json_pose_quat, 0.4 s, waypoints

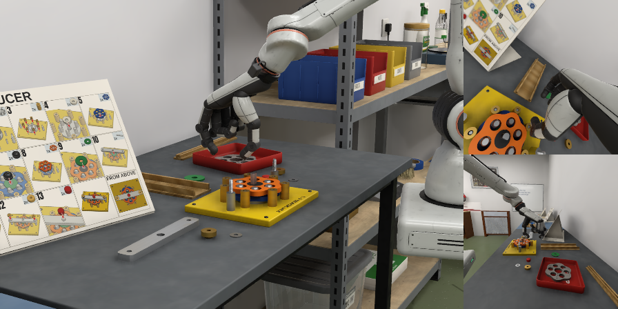R 564 69 96, -1 -1 -100, 95 -30 -1, 37, tips 22 26 168, 21 107 168, 9 62 105, -14 57 93, -30 55 85. Base. Camera 159 1693 501, 23 -94 -24, -97 -24 0
{"arm": {"position": [0.564, 0.069, 0.096], "rotation": [0.001, 0.807, 0.590, -0.006], "gripper": 0.037, "thumb": [0.022, 0.026, 0.168], "index": [0.021, 0.107, 0.168], "middle": [0.009, 0.062, 0.105], "ring": [-0.014, 0.057, 0.093], "little": [-0.030, 0.055, 0.085]}, "base": [0.000, 0.000, 0.000]}

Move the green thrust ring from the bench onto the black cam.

{"arm": {"position": [0.668, -0.037, 0.053], "rotation": [-0.002, 0.925, 0.379, -0.002], "gripper": 0.030, "thumb": [0.023, 0.030, 0.158], "index": [0.023, 0.103, 0.160], "little": [-0.030, 0.055, 0.084]}}
